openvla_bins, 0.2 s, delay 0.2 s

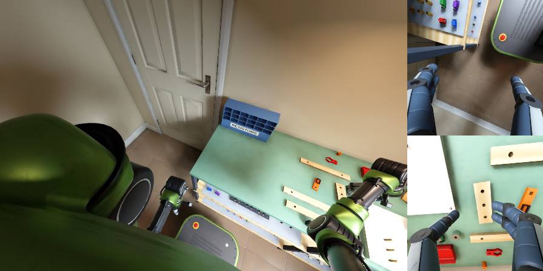R 751 290 656, 0 61 79, -89 -35 28, 57, tips 0 -37 145, 12 37 146, -12 37 146. L -132 382 807, 8 40 91, -31 88 -35, 126, tips 0 75 145, 12 -74 147, -12 -74 147. Base. Camera 1577, 0 -61 -79

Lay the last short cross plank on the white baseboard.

122 124 137 128 125 124 116 128 128 128 128 128 128 128 128 128 128 128 128 128 128 128 255 128 128 128 128 128 128 128 128 128 128 128 128
